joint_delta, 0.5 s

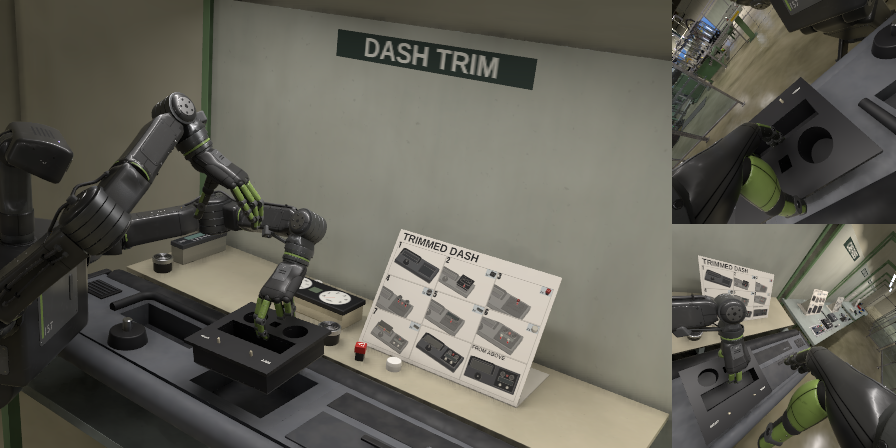R joints 132 1 -76 72 -90 105 -109, 422 70 384, 0 0 -100, 100 0 0, 96, tips 15 -12 123, 21 106 124, 4 106 125, -13 107 122, -28 104 102. L joints 98 37 -87 71 124 -91 -82, 513 172 117, 11 4 -99, 47 88 9, 81, tips 15 1 124, 24 -95 125, 6 -95 125, -10 -43 56, -22 -42 51. Torso joints 366. Base. Camera 782 -1330 887, -10 94 -33, 99 13 8

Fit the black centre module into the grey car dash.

R500500500501500500501500 L463502503508487522480485t502460497i499522500m500519498r500501500l500500500 B500500500
